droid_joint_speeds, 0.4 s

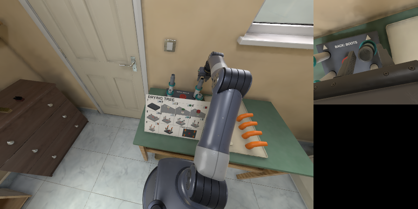R joints 7 55 42 3 63 -8, 745 -75 253, 34 0 -94, 1 -100 0, 50. Torso joints 508. Base. Head 10 51. Camera 18 166 769, 63 11 -77, 17 -99 0

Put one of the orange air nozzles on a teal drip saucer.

[0.21, -0.24, 0.09, 0.17, 0.25, -0.55, 0.50, 0.000, 0.000, 0.000, 0.000, 0.00, 0.00]
